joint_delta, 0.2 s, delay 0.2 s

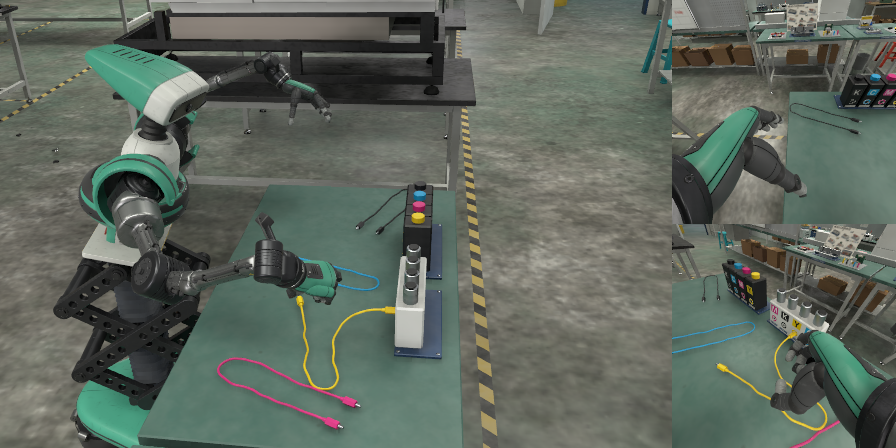R joints 65 66 -5 58 95 -104 -20, 506 -526 972, -15 48 -87, 95 30 1, 19, tips 17 24 107, 17 71 108, 6 44 74, -10 41 66, -22 39 59. L joints 101 94 -59 120 100 -65 52, 491 295 1048, 12 -53 -84, -98 -21 -1, 96, tips 15 12 123, 21 -106 124, 4 -106 125, -13 -107 122, -28 -104 102. Torso joints 146. Base. Camera 556 -1680 1754, 0 88 -48, 100 -2 -3

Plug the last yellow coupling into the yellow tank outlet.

R499500500501500500500499t500500500i500500500m500500500r500500500l500500500 B514583468
